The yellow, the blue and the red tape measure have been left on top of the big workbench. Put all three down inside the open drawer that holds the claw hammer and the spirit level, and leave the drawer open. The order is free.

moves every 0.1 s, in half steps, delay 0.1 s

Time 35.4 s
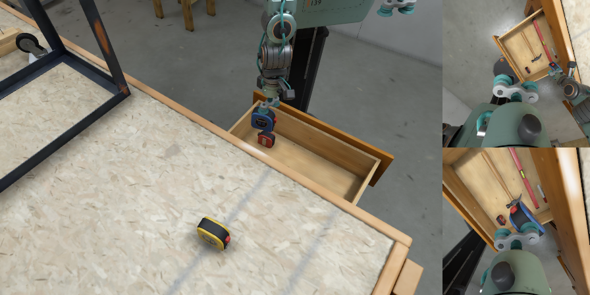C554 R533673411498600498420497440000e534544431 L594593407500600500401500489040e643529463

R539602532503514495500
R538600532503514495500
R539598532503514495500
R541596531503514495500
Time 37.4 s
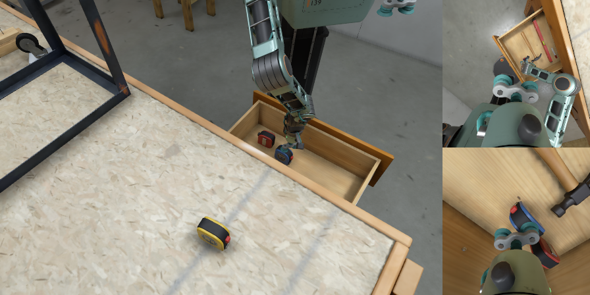C554 R561755434497600499407497463000e531636413 L594593407500600500401500489040e643529463

hold
R503502501503500495530
hold
hold
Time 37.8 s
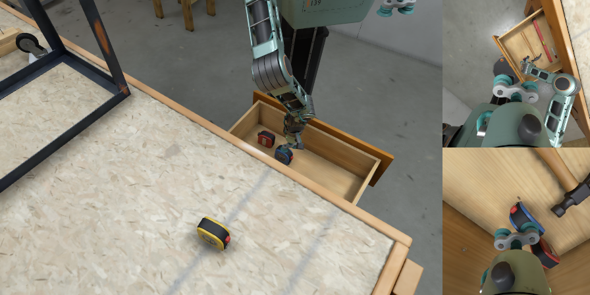C554 R561755434497600499407497463040e531636413 L594593407500600500401500489040e643529463

R500502500
hold
hold
hold
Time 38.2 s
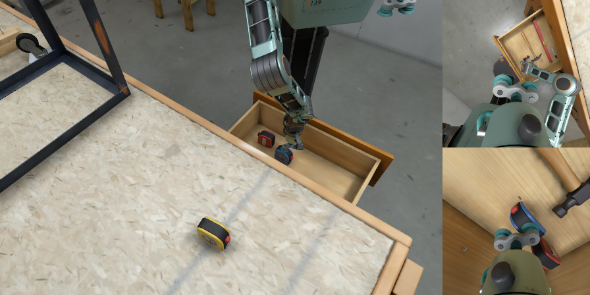C554 R561755434499600500407500463040e530636413 L594593407500600500401500489040e643529463

hold
R499488498
R499474496
R494456489
